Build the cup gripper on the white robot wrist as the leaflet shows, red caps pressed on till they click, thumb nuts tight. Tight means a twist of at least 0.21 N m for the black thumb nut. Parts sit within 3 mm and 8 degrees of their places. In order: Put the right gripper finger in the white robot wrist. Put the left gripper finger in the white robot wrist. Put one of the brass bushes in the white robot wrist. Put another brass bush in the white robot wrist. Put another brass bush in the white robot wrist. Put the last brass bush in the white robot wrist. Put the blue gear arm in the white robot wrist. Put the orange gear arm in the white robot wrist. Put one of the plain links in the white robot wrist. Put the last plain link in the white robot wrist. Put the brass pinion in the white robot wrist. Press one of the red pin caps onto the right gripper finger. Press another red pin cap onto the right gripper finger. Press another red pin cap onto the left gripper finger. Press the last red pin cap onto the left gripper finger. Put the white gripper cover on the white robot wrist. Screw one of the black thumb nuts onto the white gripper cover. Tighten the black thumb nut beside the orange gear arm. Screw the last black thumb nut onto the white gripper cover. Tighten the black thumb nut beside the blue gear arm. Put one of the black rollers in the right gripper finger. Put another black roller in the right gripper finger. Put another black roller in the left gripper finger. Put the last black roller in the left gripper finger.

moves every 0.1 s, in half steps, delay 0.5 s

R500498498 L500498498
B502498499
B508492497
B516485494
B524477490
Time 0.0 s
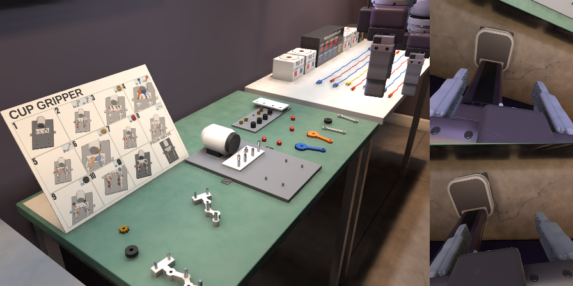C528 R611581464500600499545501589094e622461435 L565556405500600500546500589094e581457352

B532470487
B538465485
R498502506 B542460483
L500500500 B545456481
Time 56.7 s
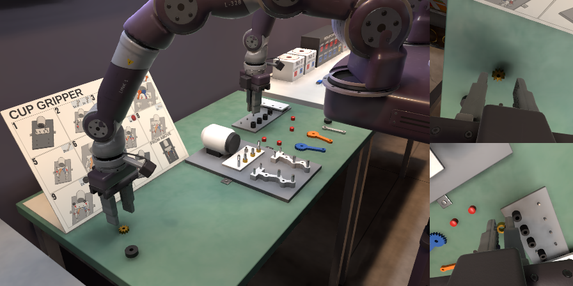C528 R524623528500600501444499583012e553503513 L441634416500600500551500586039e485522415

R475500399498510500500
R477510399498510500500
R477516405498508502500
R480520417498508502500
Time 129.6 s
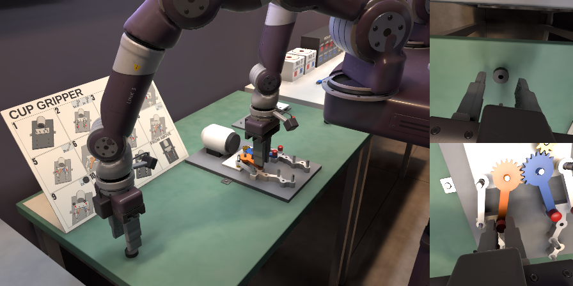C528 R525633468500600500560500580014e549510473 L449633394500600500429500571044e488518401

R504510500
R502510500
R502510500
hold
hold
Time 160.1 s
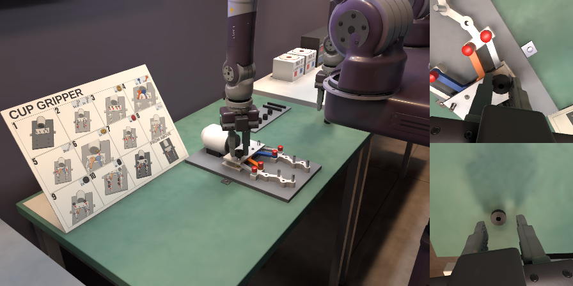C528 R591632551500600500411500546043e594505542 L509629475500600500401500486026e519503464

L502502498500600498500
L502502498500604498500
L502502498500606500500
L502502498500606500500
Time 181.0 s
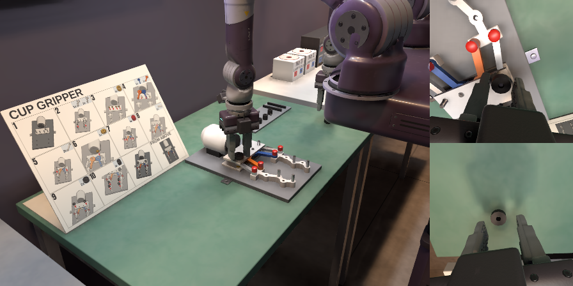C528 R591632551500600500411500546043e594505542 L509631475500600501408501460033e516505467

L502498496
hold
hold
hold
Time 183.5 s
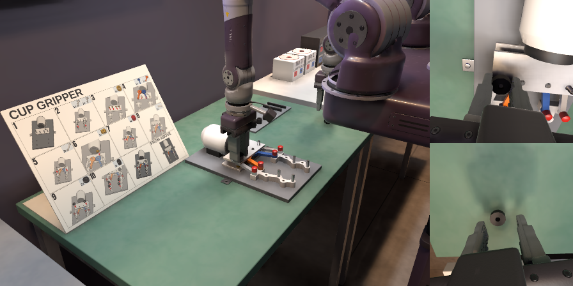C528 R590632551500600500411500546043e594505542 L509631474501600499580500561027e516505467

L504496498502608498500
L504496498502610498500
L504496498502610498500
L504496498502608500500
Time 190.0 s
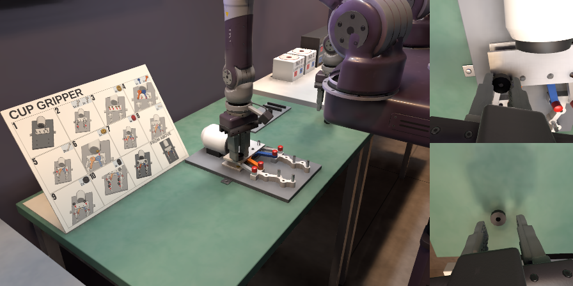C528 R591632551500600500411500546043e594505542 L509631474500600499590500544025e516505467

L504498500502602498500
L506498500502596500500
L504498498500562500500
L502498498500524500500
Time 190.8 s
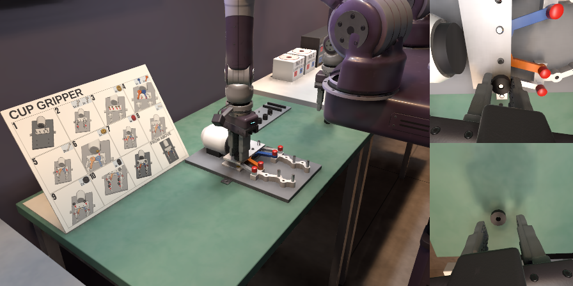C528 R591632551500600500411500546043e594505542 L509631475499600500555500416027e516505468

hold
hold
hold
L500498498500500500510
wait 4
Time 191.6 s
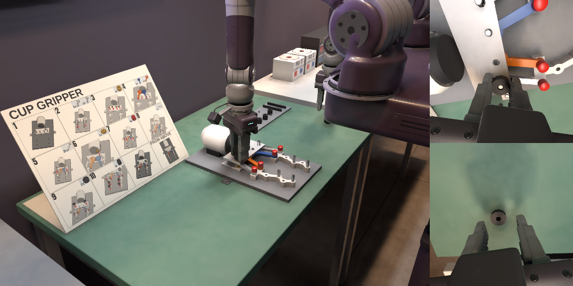C528 R591632551500600500411500546043e594505542 L509631475499600500551500414026e516505468

hold
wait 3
L502500496
hold
hold
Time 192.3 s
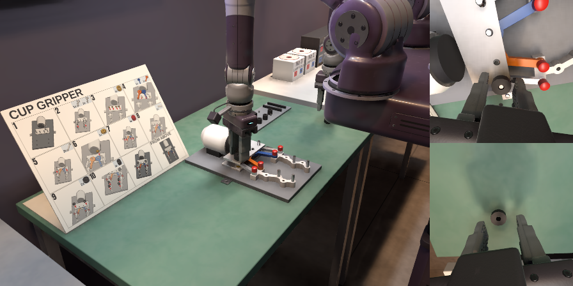C528 R591632551500600500411500546043e594505542 L509631475499600500551500414036e516505468

R506510498
R512524499
R510532498500498500500
R508536498
R504530500
R500520498
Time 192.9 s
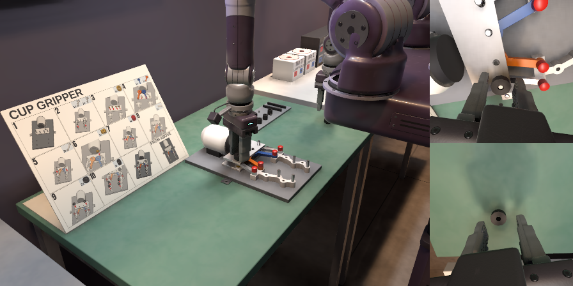C528 R591633551500600500411500546043e595506542 L509631475499600500551500414036e516505468

R500508498
hold
hold
hold
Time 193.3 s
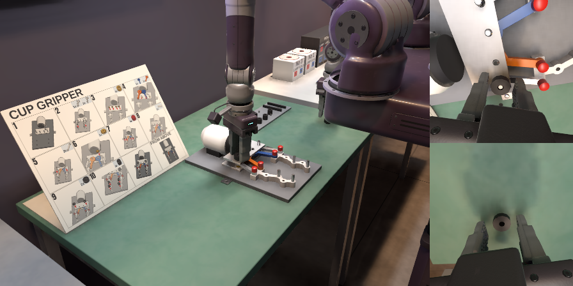C528 R593640551500600499411501546043e596514543 L510631475499600500551500414036e516505468

hold
R500498498500500500460
R500498498500500500460
R500500496500500500460
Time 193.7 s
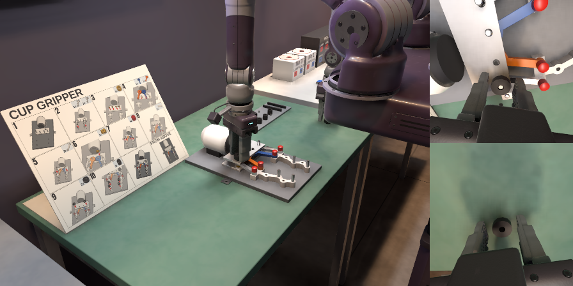C528 R593642551500600500411500546043e596515543 L509631475499600500551500414036e516505468

hold
hold
hold
R500478496500498500500 L500478496
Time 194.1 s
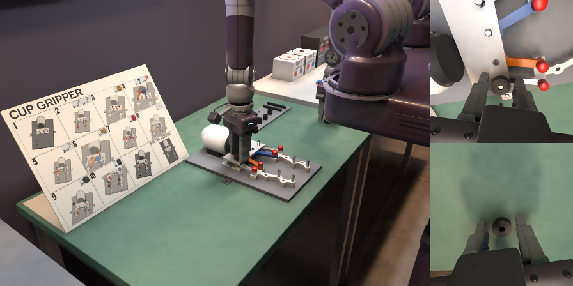C528 R593642551500600500411500546026e596515543 L509631475499600500551500414036e516505468

R494460492500496500500 L496458494
R479460481502490500500 L483456475
R464468466500482500500 L468462452
R446474451500474500500 L455470432
R439482443500470502500 L448478425
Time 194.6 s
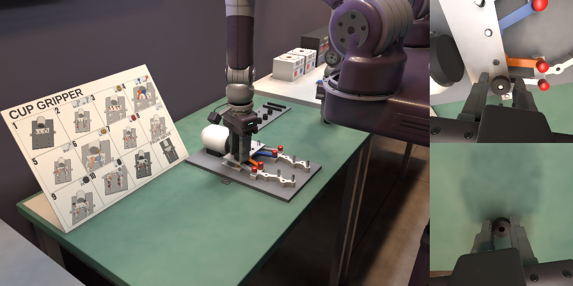C528 R593641551500600500411501545025e596514542 L509629475499600500551500414036e516503468

R452488454498476502500 L459486442500500500500
R471492471498486502500 L474490465
R483496479498490502500 L483492477
R483496481500490502500 L485492477
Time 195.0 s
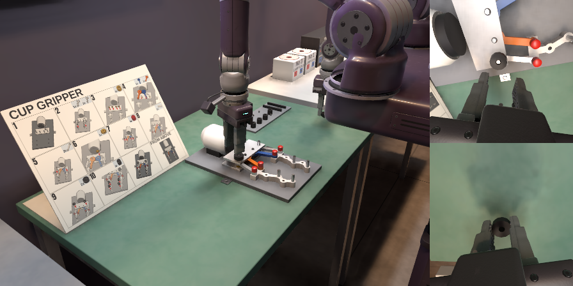C528 R585633545501600501406501533025e590507535 L503621466499600500551500414036e510495460

R481496481500490500500 L483492475
R481494479500490500500 L483492473
R473492473500486500500 L477490469
R454488458500476500500 L462486450e484492453
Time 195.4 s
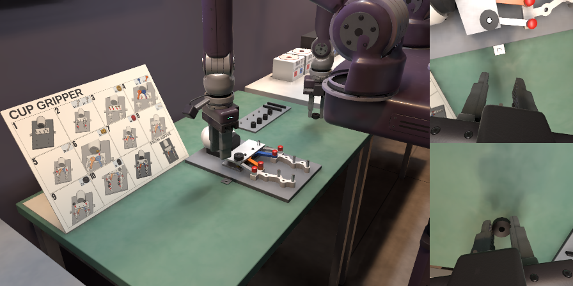C528 R577631538500600500402500520025e583505530 L496619457499600500551501414036e505492451

R437484443500468502500 L451482440e485490437
R431482435498464502500 L455480438
R431480435498464500500 L466476450
R431484435498464500500 L483488479
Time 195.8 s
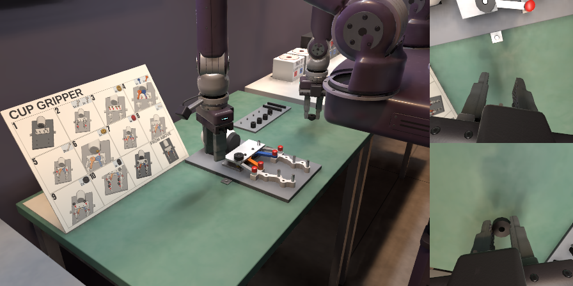C528 R572630533501600500401501512025e579504526 L492617451499600500551501414036e501491446

R435486439498466502500
R448488451498472502500 L502496502
R460490462498478502500
R464490464498480502500
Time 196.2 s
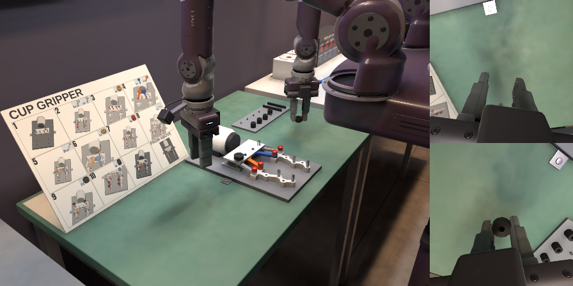C528 R557626521501600501401501486025e566500515 L483614440500600500551500414036e498489435

R464490466500480502500
R467492468500482500500
R469492469498484500500
R467492468498482500500
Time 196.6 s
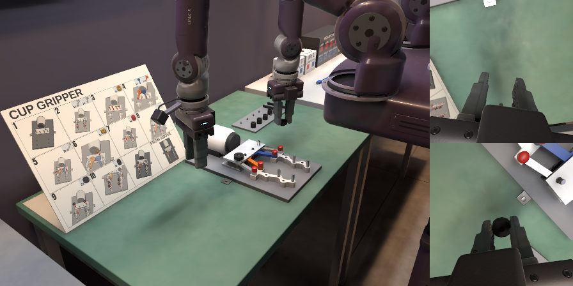C528 R544624510500600501406501465025e553497507 L483614439500600500551500414036e498489434

R466496466498480500500
R460504462498478502500
R465518468498482502500
R481530483500490500500
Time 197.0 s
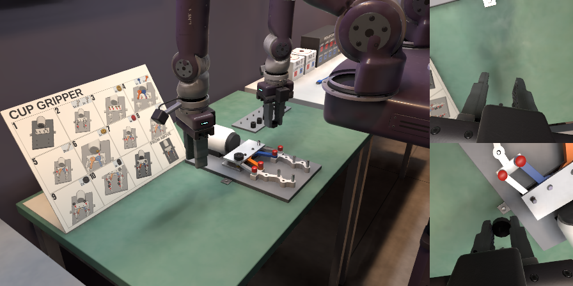C528 R536622503500600501412501452025e549495499 L483614439500600500551500414036e498489434

R494524494500496502500
R500510500
hold
R504498500
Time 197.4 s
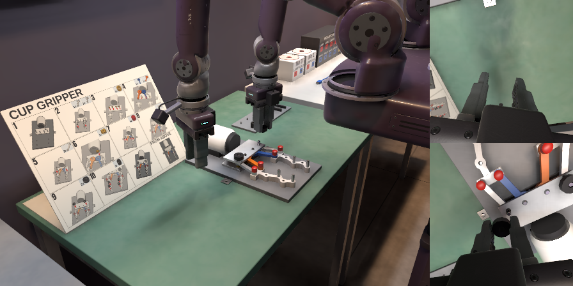C528 R527623495501600500420501439025e546498493 L483614439500600500551500414036e498489434

hold
hold
hold
R504498502 L504498504
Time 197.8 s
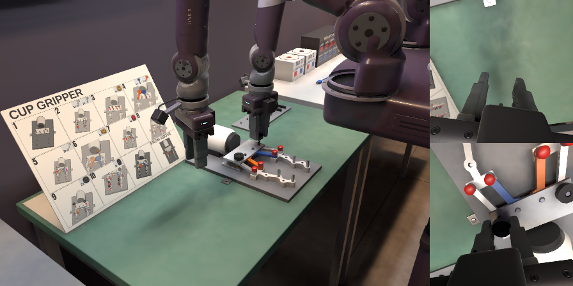C528 R526627494500600500422500438025e545502493 L483614439500600500551500414036e498488434

hold
hold
hold
R504504502
R504508502
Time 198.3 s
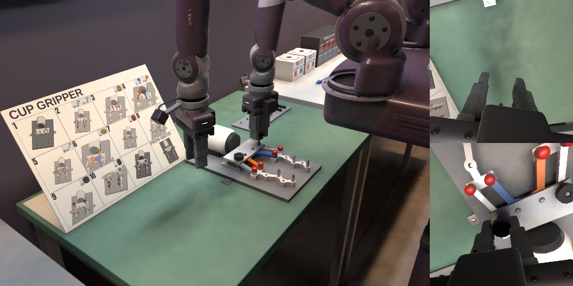C528 R526627494500600500422500438025e545502493 L483614439500600500551500414036e498489435

R504508502
R504506502
R504504500
R502504500
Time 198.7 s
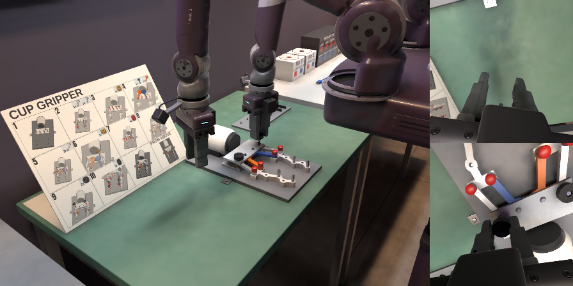C528 R526627495500600500421500438025e545502493 L483614440500600500551500414036e498489435

hold
R504500500
hold
hold
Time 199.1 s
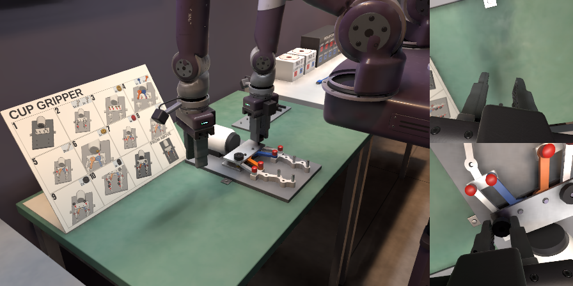C528 R527629495500600500421500438025e544503493 L483614440500600500551500414036e498489435

R502502500
R502504500
R502506500
R502506500500508500500
R504504500500544500500
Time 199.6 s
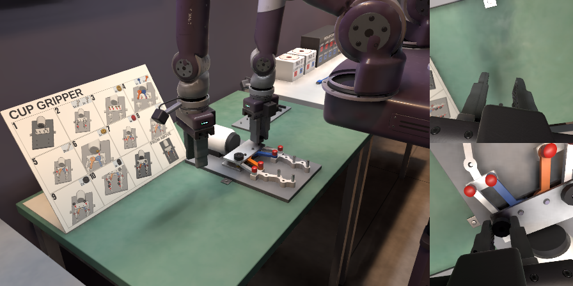C528 R527630495500600500421500438025e544504493 L483614440500600500551500414036e498489435

R504504500500584500500
R504504500498604500500
R504502500498606500500
R504502500498608500500
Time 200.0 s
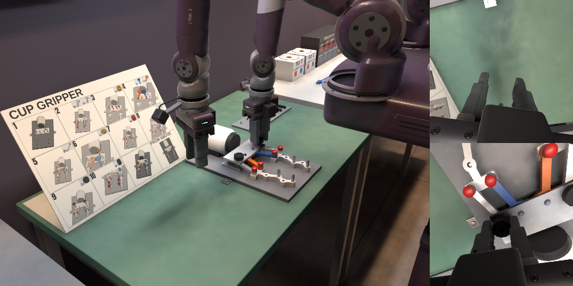C528 R526631495500600500421500439025e543505493 L483614440500600500551500414036e498489435

R504502500498608500500
R504502500500608500500
R504502500500606500500
R506502500498606500500
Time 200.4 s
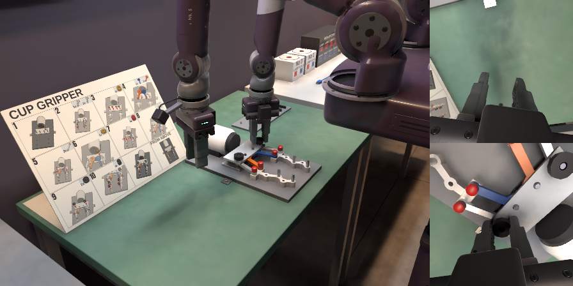C528 R526631495500600500400500496025e543505493 L483614440500600500551500414036e498489435

R506502500498608500500
R506502500500608500500
R506502500500606500500
R506502500498608500500
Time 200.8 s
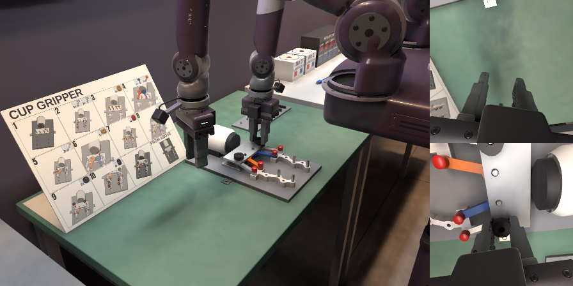C528 R526631495500600500428500569025e543505493 L483614440500600500551500414036e498489435

R506502498498608500500
R506502498498608500500
R506502498498608500500
R506502498498606500500
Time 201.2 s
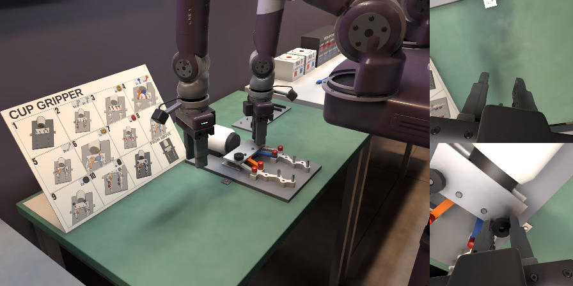C528 R526631495500600500500500600025e543505493 L483614440500600500551500414036e498489435

R504502498498606500500
R504502498498608500500
R504502498498608502500
R504502498498608502500
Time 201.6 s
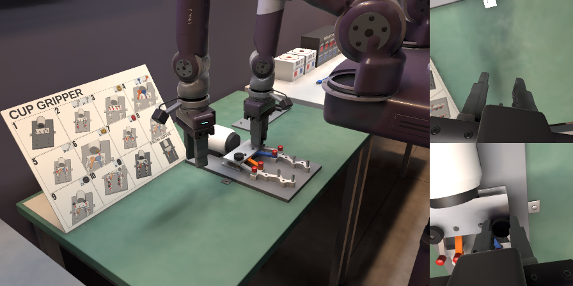C528 R526631495500600500573500569025e544505493 L483614440500600500551500414036e498489435

R504502498498606502500
R504502498498608502500
R504502498498608500500
R504500498500608500500
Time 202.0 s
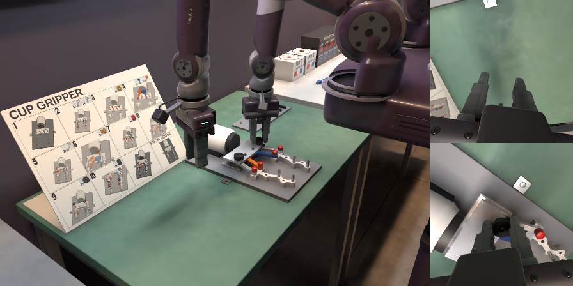C528 R526631495500600500600500495025e544506493 L483614440500600500551500414036e498489435

R504500498500600500510
R504500498498562500509
R502500500500522500500
hold
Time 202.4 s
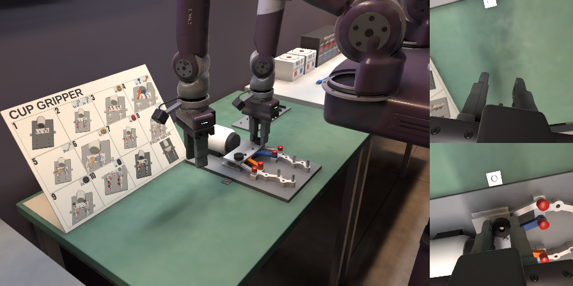C528 R526631495500600500566500425025e544506494 L483614440500600500551500414036e498489435

R502498500500492502500
R504498500500454502500
R504498500500412500500
R502500500500394500500
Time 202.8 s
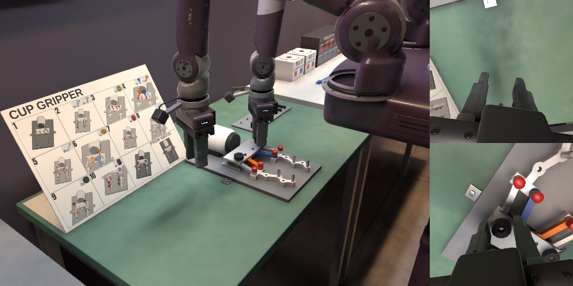C528 R527631495500600500514500401034e544506493 L483614440500600500551500414036e499489435

R502500500500390500500
R502498500502390500500
R502498500502390500500
R504498500500390500500
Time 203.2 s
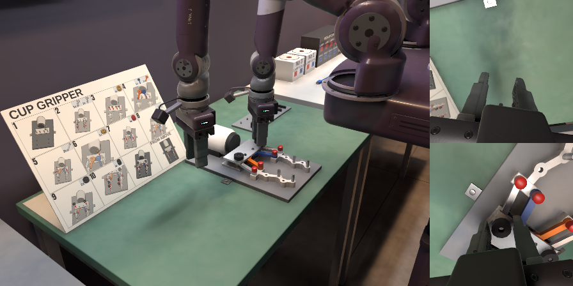C528 R527631495500600500537500407034e544506493 L483614440500600500551500414036e499489435

R504498500500392500500
R502498500500392500500
R502498500500390500500
R502498500502390500500
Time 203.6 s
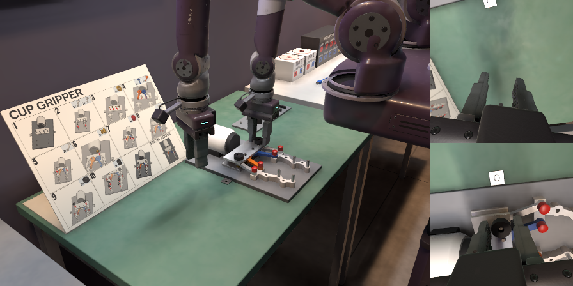C528 R526631495500600500594500465034e544506493 L483614440500600500551500414036e499489435

R502498500502390500500
R504500500500390500500
R504500502500390500500
R504498502502390500500e492500502 Le500502502
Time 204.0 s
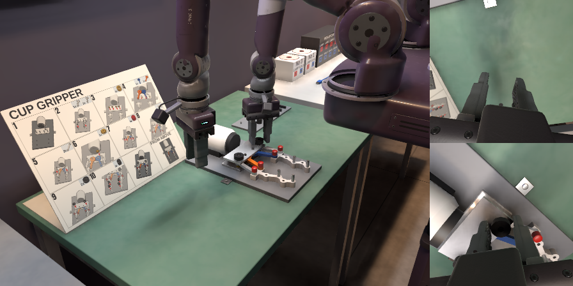C528 R526631495500600500589500546034e544506493 L483614440500600500551500414036e498489435

R502498500502390500500
R504500498500390500500
R502498500500390500500
R502498500502392500500
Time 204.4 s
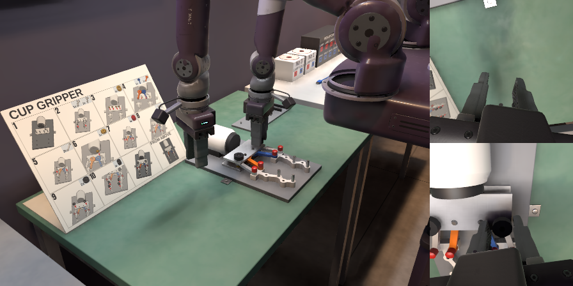C528 R527631495500600500525500597034e544506494 L483614440500600500551500414036e498489435

R502498500502392500500
R504498500500390500500
R504498502500390500500
R502500502500390500500
